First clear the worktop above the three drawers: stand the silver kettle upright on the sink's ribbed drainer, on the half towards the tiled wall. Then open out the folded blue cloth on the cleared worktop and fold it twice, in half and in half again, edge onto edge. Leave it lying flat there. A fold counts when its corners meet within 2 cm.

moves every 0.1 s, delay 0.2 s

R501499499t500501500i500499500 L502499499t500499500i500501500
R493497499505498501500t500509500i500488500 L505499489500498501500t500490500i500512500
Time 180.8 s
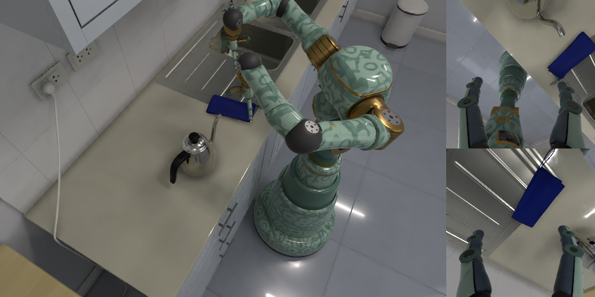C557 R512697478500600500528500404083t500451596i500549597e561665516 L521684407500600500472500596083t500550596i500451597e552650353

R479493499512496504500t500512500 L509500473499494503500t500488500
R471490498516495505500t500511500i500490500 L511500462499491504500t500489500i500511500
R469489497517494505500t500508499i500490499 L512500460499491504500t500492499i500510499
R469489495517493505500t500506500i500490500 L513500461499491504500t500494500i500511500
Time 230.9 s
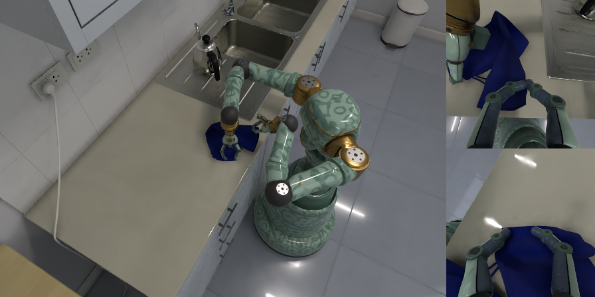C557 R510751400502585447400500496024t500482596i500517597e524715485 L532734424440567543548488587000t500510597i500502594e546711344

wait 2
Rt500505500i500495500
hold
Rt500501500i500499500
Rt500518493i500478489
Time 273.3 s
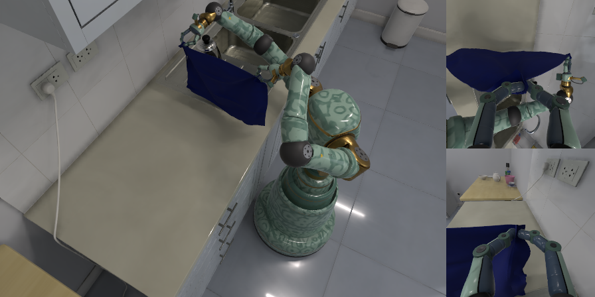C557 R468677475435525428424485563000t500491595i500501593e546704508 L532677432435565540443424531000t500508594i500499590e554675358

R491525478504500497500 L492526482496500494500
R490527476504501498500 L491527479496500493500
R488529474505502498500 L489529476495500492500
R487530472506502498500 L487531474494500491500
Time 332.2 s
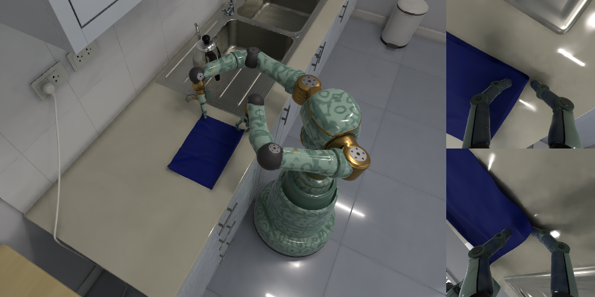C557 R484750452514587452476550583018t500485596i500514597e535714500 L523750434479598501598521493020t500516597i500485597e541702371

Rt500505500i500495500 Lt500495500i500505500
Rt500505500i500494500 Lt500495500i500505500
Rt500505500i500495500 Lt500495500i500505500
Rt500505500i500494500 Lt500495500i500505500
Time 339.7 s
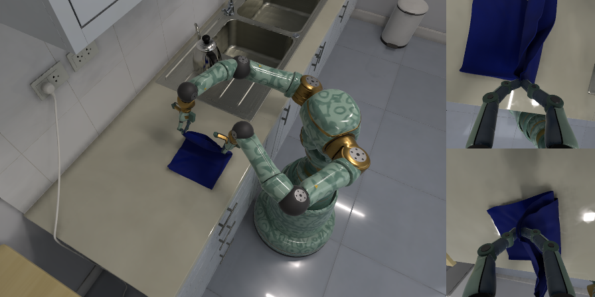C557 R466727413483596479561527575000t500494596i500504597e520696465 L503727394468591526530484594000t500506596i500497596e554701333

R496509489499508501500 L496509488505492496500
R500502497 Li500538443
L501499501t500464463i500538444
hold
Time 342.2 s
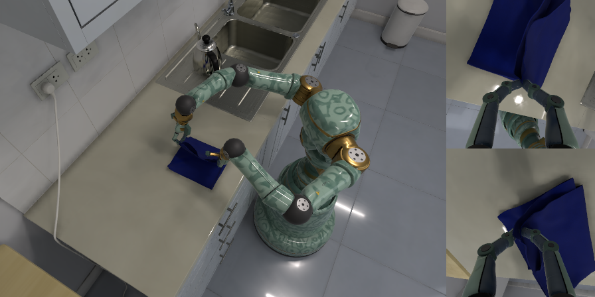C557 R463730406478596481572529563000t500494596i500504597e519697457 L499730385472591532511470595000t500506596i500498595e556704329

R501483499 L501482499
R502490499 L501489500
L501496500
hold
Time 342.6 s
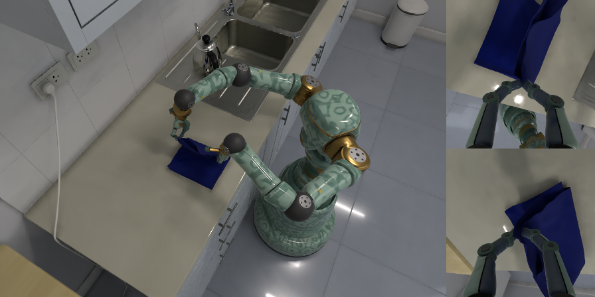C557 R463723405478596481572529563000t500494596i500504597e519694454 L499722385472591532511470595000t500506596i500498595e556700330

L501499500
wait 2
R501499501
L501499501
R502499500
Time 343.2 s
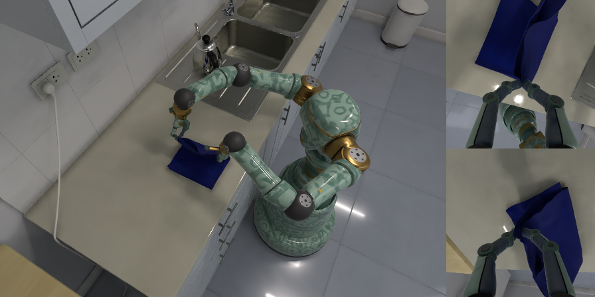C557 R463722405478596481572529563000t500494596i500504597e520694454 L499721385472591532511470595000t500506596i500498595e556700330

hold
hold
hold
hold
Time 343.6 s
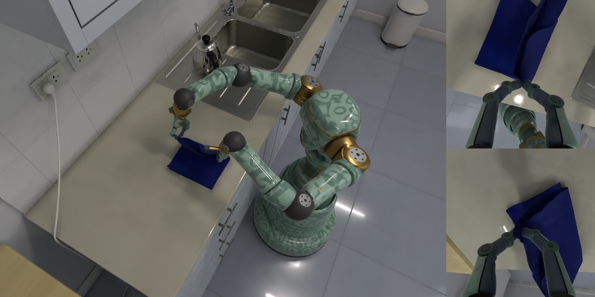C557 R462722405478596481572529563000t500494596i500504597e520694454 L499721385472591532511470595000t500506596i500498595e556700330

hold
hold
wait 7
R498510493499505502500 L497509491502496496500
R495520486497510503500 L492519481505491492500
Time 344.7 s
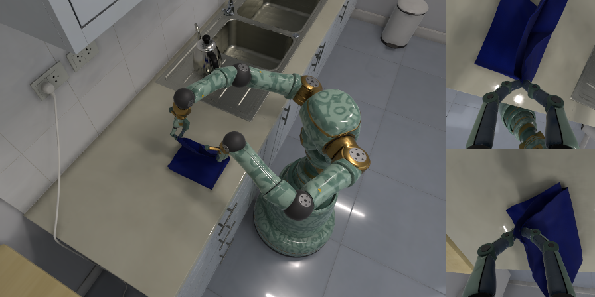C557 R462722405478596481572529563000t500494596i500504597e520694454 L499721385472591532511470595000t500506596i500498595e556700330

R495525484497512503500 L490524477507489491500
R495525485497512503500 L492523479507490491500
R496523488497510503500 L494522484505491492500
R497521491497508502500 L496522488503492494500
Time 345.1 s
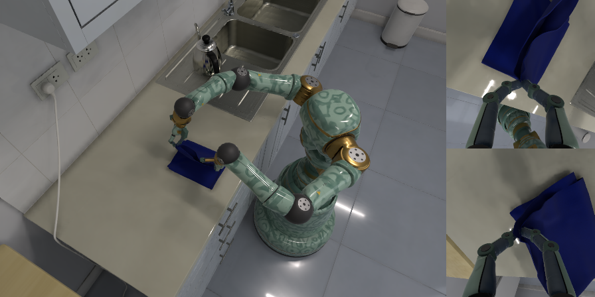C557 R460729400472594481578534553000t500494596i500504597e519697451 L496728378477591535498464593000t500506596i500498595e556704329

R499521493498507502500 L497523492502493494500
R499521494498507502500 L498523493502494494500
R499521494498507502500 L499524494503494494500
R499520494498506502500 L499522494503494495500
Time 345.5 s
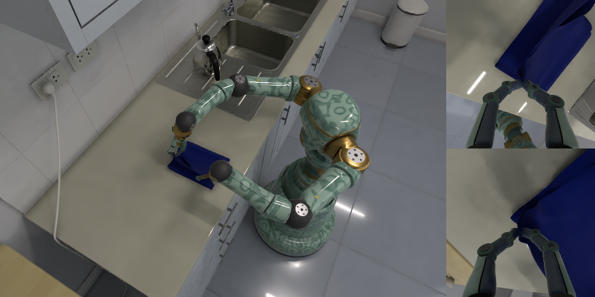C557 R458741395466592482583539539000t500494596i500504597e517703448 L493740372484591538481459589000t500506596i500498595e556711328

R500511497 L500513496501496497500i500537445
R502503500
R502500501500501500500
L501499501
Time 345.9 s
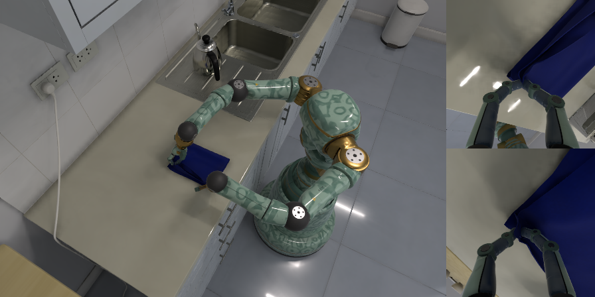C557 R457747393463591482585541533000t500494596i500504597e517706446 L492747370487591540472458586000t500507596i500498595e556714327

hold
hold
hold
hold
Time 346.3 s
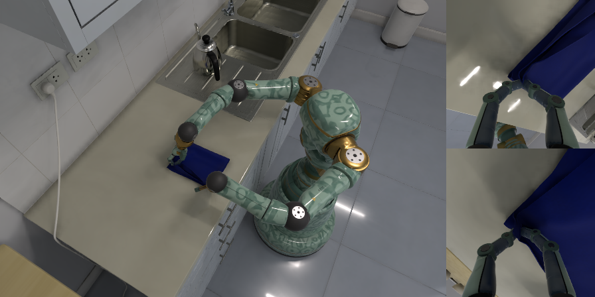C557 R457748393463591482585541532000t500494596i500504597e517706446 L492747370487591540472458586000t500507596i500498595e556714328

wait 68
Rt500535466i500461445 Lt500465467i500537450
Rt500525482i500467468 Lt500475482i500530472
Rt500504496i500486490 Lt500496497i500510493
Rt500488500i500513500 Lt500511500i500484501
Rt500486500i500516500 Lt500513500i500481501
Rt500486501i500519501 Lt500513501i500479502
Rt500494501i500510501 Lt500505500i500490501
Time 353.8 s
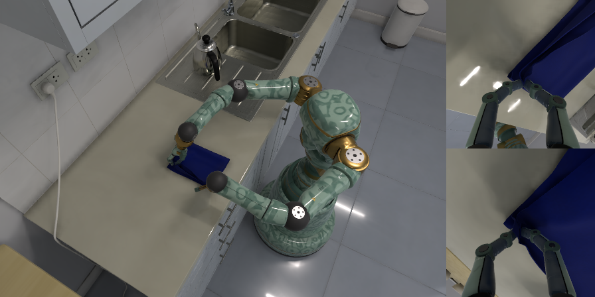C557 R457748393463591482585541532001t500492595i500504596e517706446 L492747370487591540472458586001t500509596i500497594e556714328

Rt500500501i500502500 Li500498501
R500497500499500502500t500496500i500504500e501498497 L502497498t500504500i500496500
R495494499496500507500t500496500 L504493493
R493487499495499509500 L505487489499501501500
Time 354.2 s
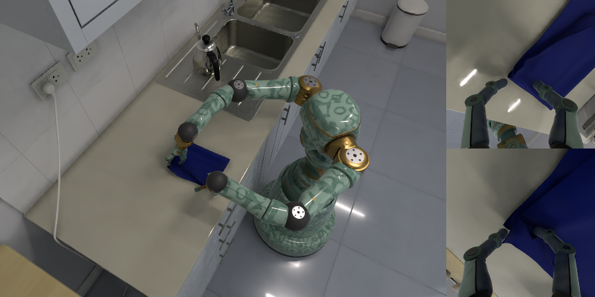C557 R457748393463591482585541532029t500480597i500520597e517706446 L492747370487591540472458586029t500520596i500480597e556714328

R498477500497498507500 L504476490497504502500
R502468501499498505500 L504467492496506503500
R504464502500499504500 L504465493495506503500
R505464502500498503500 L504465493494506503500
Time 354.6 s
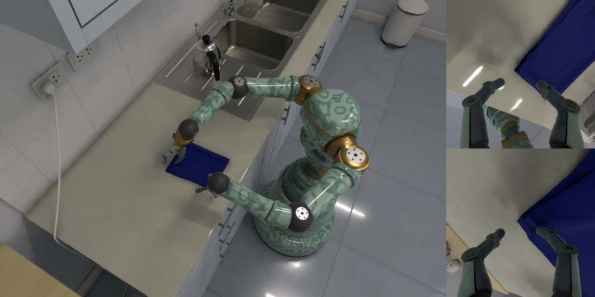C557 R454740392453585477580552531036t500476597i500523597e518701449 L493740365486592538477460589037t500524596i500476596e558709326

R505465502500498503500 L503465494494507503500
R504470502500499503500 L503470495496506503500
R503484501 L503484497498503502500
L502495499
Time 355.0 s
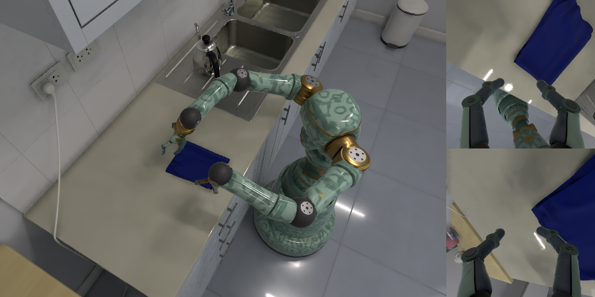C557 R455727392450583476577555533037t500476597i500523597e519696450 L494726362486594532486466593038t500524596i500476596e558703327

hold
hold
R504503501504493502500t500505500i500495500
R506506501509487504500
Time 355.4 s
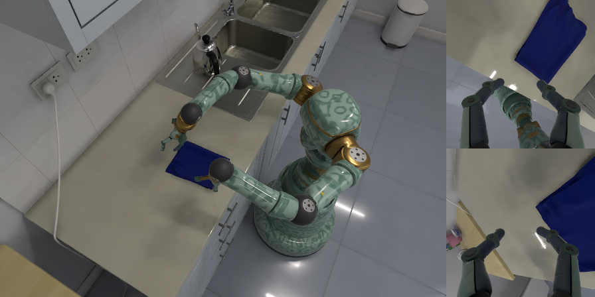C557 R456723392449583476576556533037t500476597i500523597e519694450 L495722361485594531489467594038t500524596i500476596e558701327

R507508502511486505500t500505500i500495500
R508508502511486505500t500506500i500495500
R508508501511485505500t500506500i500495500
R507508502511485505500t500506500i500495500
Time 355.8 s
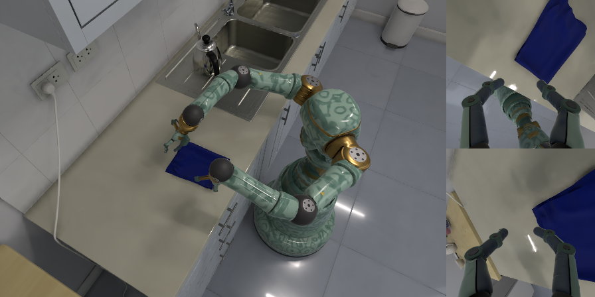C557 R457725393449583477567555550028t500480597i500519597e519694452 L495722361485594531489467594038t500524596i500476596e558701327

R506508502510485505500t500506500i500495500
R506508501510485505500t500506500i500495500
R507508501511486505500t500506500i500495500
R507508502511486505500t500506500i500495500
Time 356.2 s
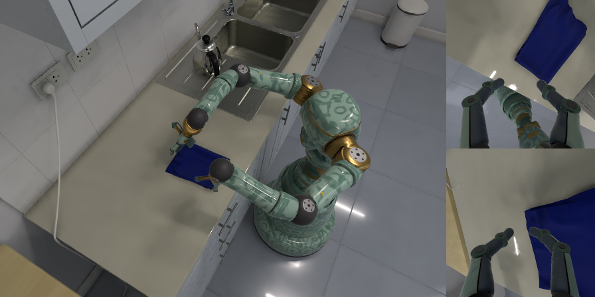C557 R460729393447582479546548574014t500489597i500513597e519695455 L495722361485594531489467594038t500524596i500476596e558701327

R507507502511485505500t500506500i500495500
R507508501510485505500t500505500i500495500
R507508501510486505500i500495500e501499501
R507508502511486505500i500495500
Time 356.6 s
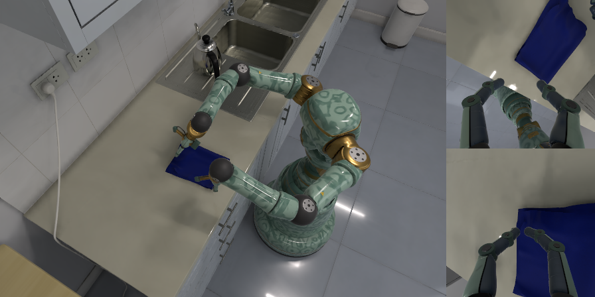C557 R462733393446582481527538588003t500495597i500509597e519695456 L495722361485594531489467594038t500524596i500476596e558701327

R507507501511486505500t500506497i500492496
R507508501511485505500t500518488i500475483 L501499501
R507508502511485505500t500522483i500470475
R506508502510486505500t500514491i500480487
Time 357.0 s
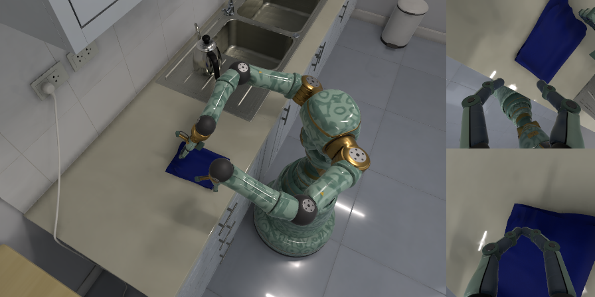C557 R465737394444581482504524597000t500497597i500505597e519694457 L495722361485594531489467594038t500524596i500476596e558701327

R505508501510486505500t500504497i500492496
R504509501510486505500t500502499i500495498
R501514500507490503500
R496518498503496501500t500503498
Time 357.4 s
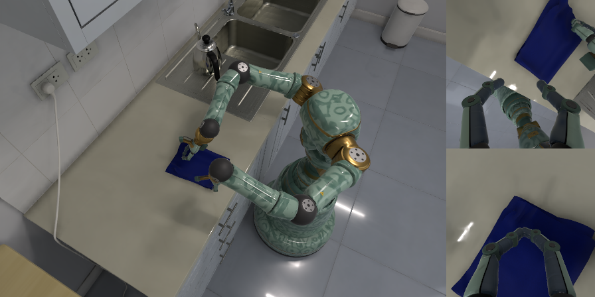C557 R467741394442579482481508598000t500499596i500505597e519695458 L495722361485594531489467594038t500524596i500476596e558701327

R492515497501499501500i500495497
R490510497
R489505497t500503498
R489502497
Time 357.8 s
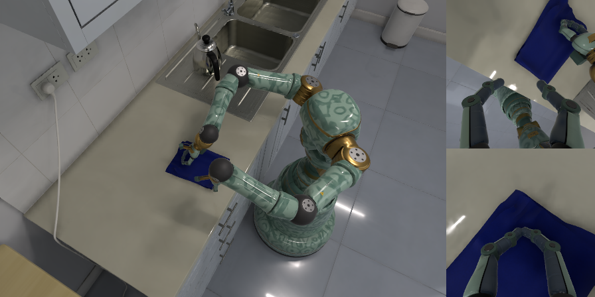C557 R464748393441579483472500596000t500497596i500505597e518699455 L495722361485594531489467594038t500524596i500476596e558701327

R489499497i500495498
R491499498
R493499499t500517489i500476483
R494499498t500528475i500466461
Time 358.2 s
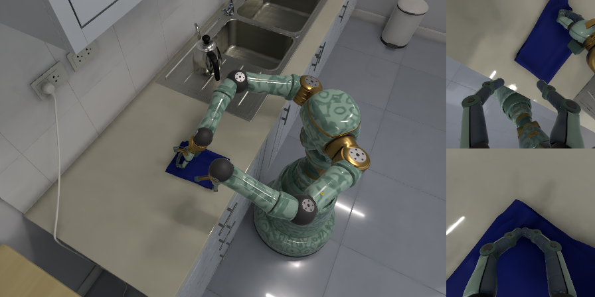C557 R459749392441579482472500596000t500497595i500505596e518701452 L495722361485594531489467594038t500524596i500476596e558701327

R495499498t500531465i500465446
R495500499t500529467i500465447
R495500499t500525471i500464446
R495499499
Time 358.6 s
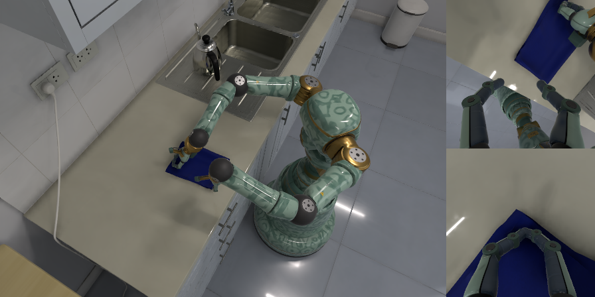C557 R456749391441579482472500596000t500503592i500505596e517703449 L495722361485594531489467594038t500524596i500476596e558701327

R495499499t500526472i500463447
R495498499
R496491499
R497482500t500525472i500464448
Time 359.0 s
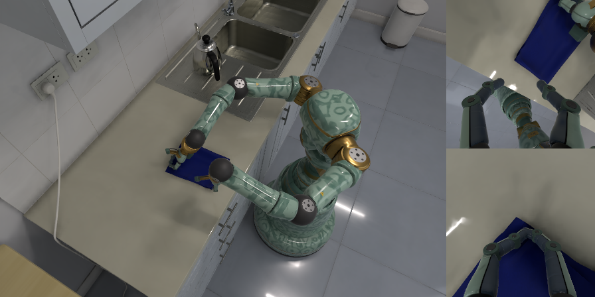C557 R453749390441579482472500596000t500504592i500505596e517704447 L495722361485594531489467594038t500524596i500476596e558701327

R500471501501500498500t500516484i500468466
R504462501501500496500t500496498i500486489
R506459502501500496500t500472503i500514501
R506461502501500496500t500471503i500522502
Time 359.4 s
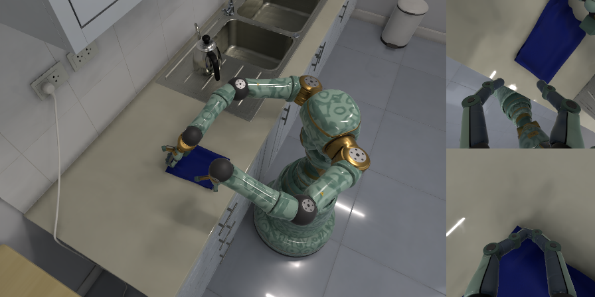C557 R451742389442579483472500596000t500503592i500505596e518702445 L495722361485594531489467594038t500524596i500476596e558701327

R505476502
Rt500491500
Ri500505500
R501499501t500500501
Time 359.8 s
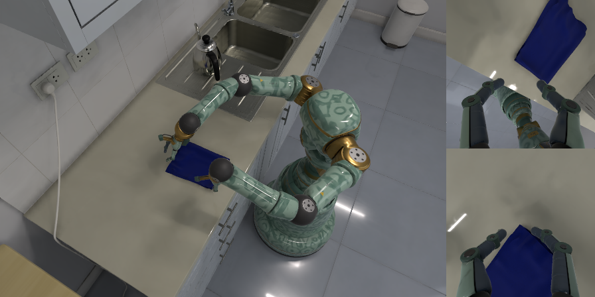C557 R453727390446583484472501596034t500476595i500521598e520695443 L495722361485594531489467594038t500524596i500476596e558701327

Rt500501501i500499500
hold
R504498502i500499499 L503498500
R516489508500501498500t500501500 L509491495
R530478515499503496500 L516484490
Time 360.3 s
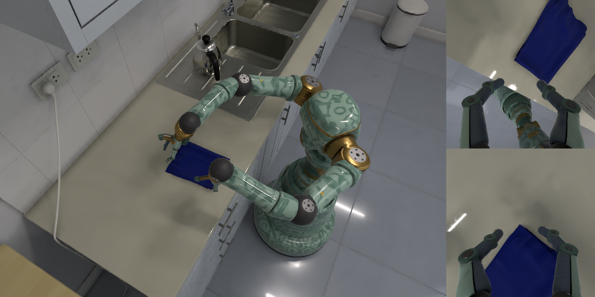C557 R453727390446583484472501596040t500474596i500525598e520695443 L495722361485594531489467594038t500524596i500476596e558701327

R536473518499504496500i500499500e507476527 L519480489e512490491
R536474518499504495500 L519480488
R535474517499504495500 L519480488
R535474517500504495500 L519481488
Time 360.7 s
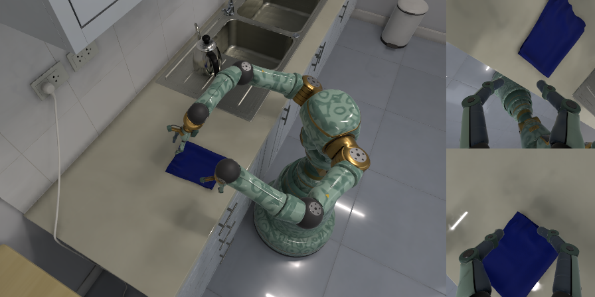C557 R465718396450585485476503597038t500475596i500524597e523685456 L501715357485594531489467594038t500524596i500476596e564698323

R535474518500504495500 L519480488
R535474518499504495500 L519480488
R535474517499504495500 L518480488
R533476516499504496500 L517482489
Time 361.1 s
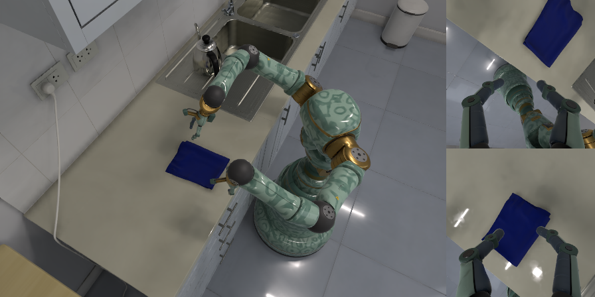C557 R480707403455589488483505598037t500475596i500524597e528679466 L509707351485594531489467594038t500524596i500476596e570695319

R521485510 L511489493
R507495504500501499500 L505496498
R501499501
hold
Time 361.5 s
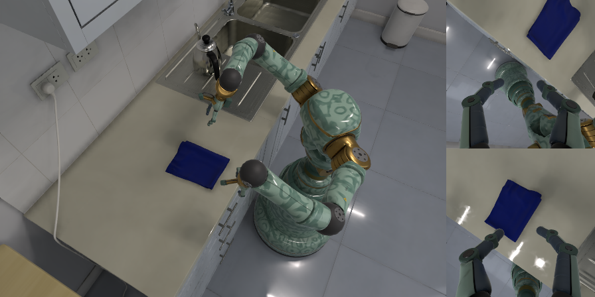C557 R491699408459590488487507599037t500475596i500524597e531676471 L514701347485594531489467594038t500524596i500476596e573694318

hold
L501499501
hold
hold
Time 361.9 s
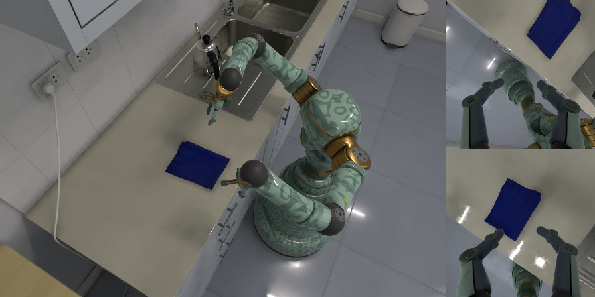C557 R491699408459591489488507599037t500475596i500524597e531675471 L514701347485594531489467594038t500524596i500476596e573694318

hold
hold
hold
hold
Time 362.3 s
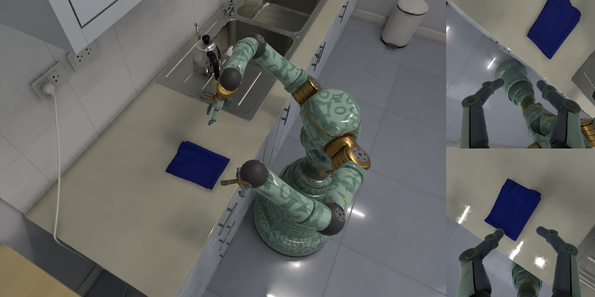C557 R491699408459591489488507599037t500475596i500524597e531675471 L514701347485594531489467594038t500524596i500476596e573694318

hold
hold
hold
hold
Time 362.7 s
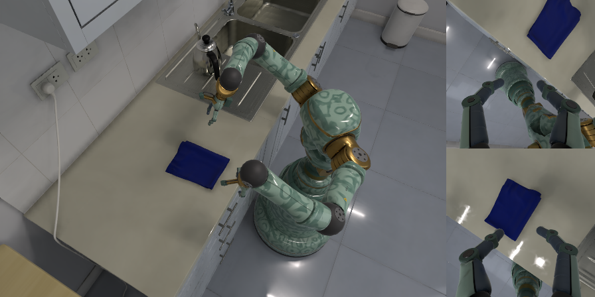C557 R491699408459591489488507599037t500475596i500524597e531675471 L514701347485594531489467594038t500524596i500476596e573694318

done
